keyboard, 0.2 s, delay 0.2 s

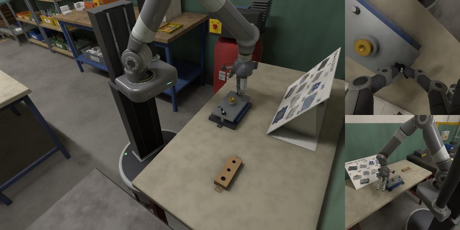R 283 637 873, 0 100 0, 4 0 100, 11, tips 0 -21 174, 30 124 158, 0 13 176, -30 119 162. Base. Camera 725, -7 66 75, 99 10 0

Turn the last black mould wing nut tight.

> d1 e20 x11 thumb 0 -1 2 index 0 -6 4 ring 0 -4 3
